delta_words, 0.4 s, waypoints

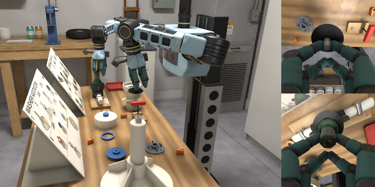R -212 409 1333, 1 100 -1, 16 1 99, 21, tips 19 -18 130, 19 19 130, -19 5 130, -19 -5 130. L 5 337 948, 20 98 5, -27 0 96, 6, tips 19 9 130, 19 -13 130, -19 -7 130, -19 4 130. Base. Camera 568, 1 37 93, 100 -2 0

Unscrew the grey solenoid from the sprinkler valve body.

R right 1 up 2 away 3 ccw 8 close 15t500524488i500463477m500465473r500535471 L right 0 close 6t500487494i500521489m500520489r500481488 B500500500
